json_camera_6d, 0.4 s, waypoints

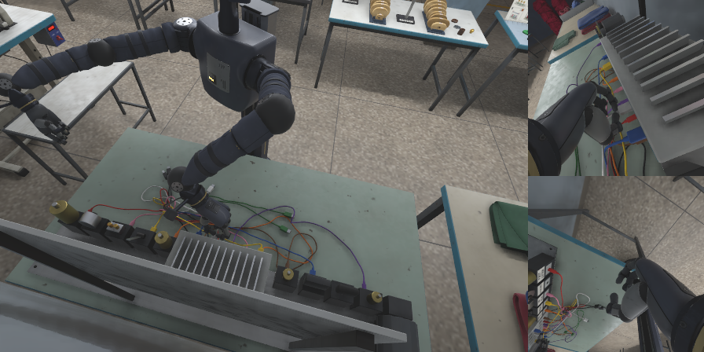R -715 -130 904, 82 56 8, -36 41 84, 10, tips 18 29 107, 18 65 108, 6 43 74, -10 41 66, -22 40 59. L -149 189 792, -11 75 65, -97 -23 10, 0, tips 17 -38 105, 21 -54 107, 6 -44 63, -10 -42 56, -22 -42 51. Base. Camera 862, 5 -57 -82
{"right": {"position": [-0.715, -0.130, 0.904], "rotation": [-0.438, 0.722, -0.537, -0.358, 0.408, 0.840], "gripper": 0.010, "thumb": [0.018, 0.029, 0.107], "index": [0.018, 0.065, 0.108], "middle": [0.006, 0.043, 0.074], "ring": [-0.010, 0.041, 0.066], "little": [-0.022, 0.040, 0.059]}, "left": {"position": [-0.149, 0.189, 0.792], "rotation": [-0.221, 0.619, -0.753, -0.969, -0.225, 0.099], "gripper": 0.000, "thumb": [0.017, -0.038, 0.105], "index": [0.021, -0.054, 0.107], "middle": [0.006, -0.044, 0.063], "ring": [-0.010, -0.042, 0.056], "little": [-0.022, -0.042, 0.051]}, "base": [0.000, 0.000, 0.000]}

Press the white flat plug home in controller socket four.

{"right": {"position": [-0.716, -0.127, 0.904], "rotation": [-0.438, 0.724, -0.534, -0.357, 0.405, 0.842], "gripper": 0.011, "thumb": [0.017, 0.028, 0.106], "index": [0.018, 0.066, 0.108], "middle": [0.006, 0.044, 0.074], "ring": [-0.010, 0.041, 0.066], "little": [-0.022, 0.040, 0.059]}, "left": {"position": [-0.154, 0.194, 0.788], "rotation": [-0.229, 0.613, -0.756, -0.967, -0.234, 0.103], "gripper": 0.000, "thumb": [0.018, -0.044, 0.103], "index": [0.021, -0.047, 0.103], "middle": [0.006, -0.044, 0.066], "ring": [-0.010, -0.042, 0.057], "little": [-0.021, -0.041, 0.053]}, "base": [0.000, 0.000, 0.000]}
